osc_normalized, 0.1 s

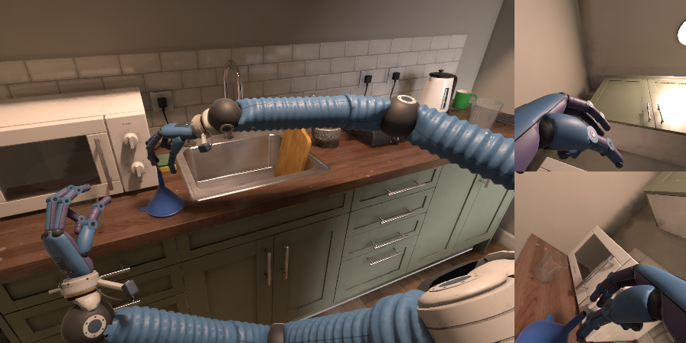R 717 588 322, 23 37 -90, 48 76 44, 41, tips 15 13 144, 24 69 142, 6 70 142, -9 31 71. L 521 743 376, 79 -45 42, 7 -61 -79, 36, tips 15 -17 144, 23 -67 142, 6 -67 142, -9 -32 70. Camera -56 623 711, 80 -33 -49, -38 -92 -1

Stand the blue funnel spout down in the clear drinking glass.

[0.011, 0.012, -0.060, 0.000, 0.000, 0.000, 0.38, 0.000, -0.022, 0.000, 0.000, 0.020, 0.000, 0.000, 0.022, 0.000, 0.000, 0.000, 0.000, 0.003, 0.001, -0.003, 0.000, 0.000, 0.000, 0.39, 0.000, 0.000, 0.000, 0.000, 0.000, 0.000, 0.000, 0.000, 0.000, 0.000, 0.000, 0.000]
